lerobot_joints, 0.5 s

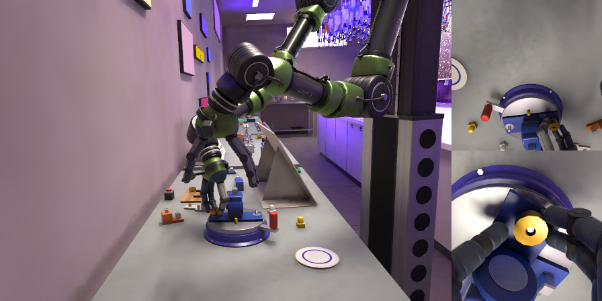R joints -25 34 37 42 -72 82, 564 79 75, 0 0 -100, 33 -95 0, 31, tips 0 -25 145, 12 23 147, -12 23 146. L joints 16 16 93 28 -80 136, 601 321 233, 0 0 -100, 86 -50 0, 126, tips 0 75 145, 12 -74 147, -12 -74 147. Torso joints 842. Base. Camera 743 989 415, -23 -96 -18, -97 24 -4
{"right_j1.pos": -24.8, "right_j2.pos": 34.1, "right_j3.pos": 37.4, "right_j4.pos": 42.1, "right_j5.pos": -72.0, "right_j6.pos": 81.9, "right_grip.pos": 24, "right_thumb_x.pos": 0.0, "right_thumb_y.pos": -24.7, "right_thumb_z.pos": 145.2, "right_index_x.pos": 11.5, "right_index_y.pos": 23.2, "right_index_z.pos": 146.6, "right_middle_x.pos": -11.5, "right_middle_y.pos": 23.3, "right_middle_z.pos": 146.3, "left_j1.pos": 16.4, "left_j2.pos": 15.9, "left_j3.pos": 93.0, "left_j4.pos": 28.3, "left_j5.pos": -80.1, "left_j6.pos": 135.7, "left_grip.pos": 100, "left_thumb_x.pos": 0.0, "left_thumb_y.pos": 75.2, "left_thumb_z.pos": 145.4, "left_index_x.pos": 11.5, "left_index_y.pos": -74.1, "left_index_z.pos": 146.5, "left_middle_x.pos": -11.5, "left_middle_y.pos": -74.1, "left_middle_z.pos": 146.5, "t1.pos": 841.6, "forward.pos": 0.0, "left.pos": 0.0, "turn_left.pos": 0.0}

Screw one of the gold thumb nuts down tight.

{"right_j1.pos": -24.8, "right_j2.pos": 34.3, "right_j3.pos": 37.1, "right_j4.pos": 42.1, "right_j5.pos": -72.0, "right_j6.pos": 81.8, "right_grip.pos": 18, "right_thumb_x.pos": 0.0, "right_thumb_y.pos": -18.1, "right_thumb_z.pos": 145.2, "right_index_x.pos": 11.5, "right_index_y.pos": 20.9, "right_index_z.pos": 145.8, "right_middle_x.pos": -11.5, "right_middle_y.pos": 22.8, "right_middle_z.pos": 146.5, "left_j1.pos": 16.4, "left_j2.pos": 15.9, "left_j3.pos": 92.9, "left_j4.pos": 28.3, "left_j5.pos": -80.1, "left_j6.pos": 135.7, "left_grip.pos": 100, "left_thumb_x.pos": 0.0, "left_thumb_y.pos": 75.2, "left_thumb_z.pos": 145.4, "left_index_x.pos": 11.5, "left_index_y.pos": -74.1, "left_index_z.pos": 146.5, "left_middle_x.pos": -11.5, "left_middle_y.pos": -74.1, "left_middle_z.pos": 146.5, "t1.pos": 841.6, "forward.pos": 0.1, "left.pos": 0.0, "turn_left.pos": 0.0}
